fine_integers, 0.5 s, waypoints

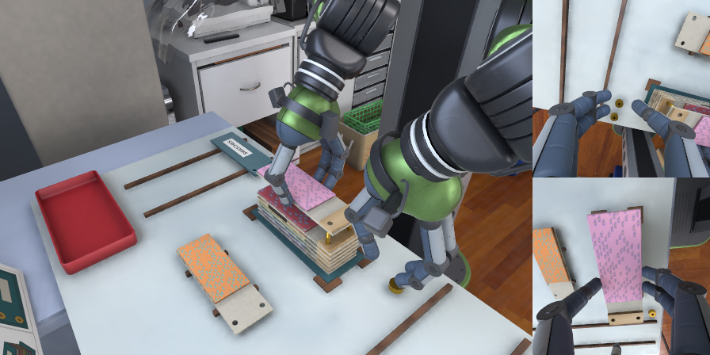R 462 150 110, 0 0 -100, -100 -1 0, 53, tips 0 -35 145, 12 35 146, -12 35 146. L 479 315 117, 0 0 -100, 18 -98 0, 28, tips 0 23 145, 12 -22 146, -12 -22 146. Base. Camera 749 465 446, -46 -66 -60, -81 59 -3
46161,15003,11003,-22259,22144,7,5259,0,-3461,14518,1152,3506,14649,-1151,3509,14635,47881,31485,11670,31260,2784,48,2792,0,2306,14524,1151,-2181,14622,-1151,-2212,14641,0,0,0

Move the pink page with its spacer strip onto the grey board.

49329,-4281,10935,-22266,22149,3,3801,0,-2832,14438,1151,2967,14574,-1151,2985,14559,47881,31464,11679,31259,2784,48,2817,0,2314,14520,1151,-2129,14618,-1152,-2216,14622,12,-11,-2
